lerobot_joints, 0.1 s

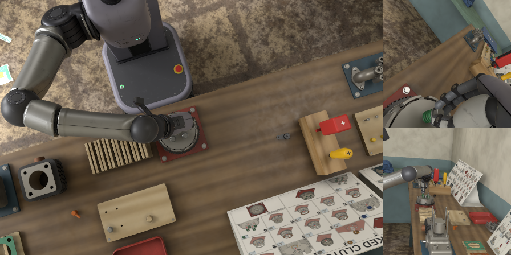R joints 120 31 73 104 -49 -51 -29, 417 73 119, 1 -1 -100, 1 100 -1, 6, tips 12 29 105, 19 47 105, 5 49 106, -9 36 48. Torso joints 621. Base. Camera 548 61 1122, -11 3 -99, 31 95 0
{"j1.pos": 120.1, "j2.pos": 31.2, "j3.pos": 73.4, "j4.pos": 103.9, "j5.pos": -49.0, "j6.pos": -51.1, "j7.pos": -28.6, "grip.pos": 8, "thumb_x.pos": 12.4, "thumb_y.pos": 29.4, "thumb_z.pos": 104.5, "index_x.pos": 19.3, "index_y.pos": 47.4, "index_z.pos": 105.0, "middle_x.pos": 5.1, "middle_y.pos": 49.5, "middle_z.pos": 105.7, "ring_x.pos": -9.0, "ring_y.pos": 36.0, "ring_z.pos": 47.6, "t1.pos": 621.5, "forward.pos": 0.0, "left.pos": 0.0, "turn_left.pos": 0.0}

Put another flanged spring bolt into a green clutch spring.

{"j1.pos": 139.3, "j2.pos": 27.3, "j3.pos": 56.9, "j4.pos": 115.6, "j5.pos": -62.9, "j6.pos": -33.7, "j7.pos": 17.8, "grip.pos": 0, "thumb_x.pos": 12.2, "thumb_y.pos": 37.1, "thumb_z.pos": 102.4, "index_x.pos": 18.8, "index_y.pos": 45.5, "index_z.pos": 104.4, "middle_x.pos": 4.8, "middle_y.pos": 42.2, "middle_z.pos": 102.8, "ring_x.pos": -9.1, "ring_y.pos": 36.0, "ring_z.pos": 47.5, "t1.pos": 620.9, "forward.pos": 0.1, "left.pos": 0.1, "turn_left.pos": 0.0}
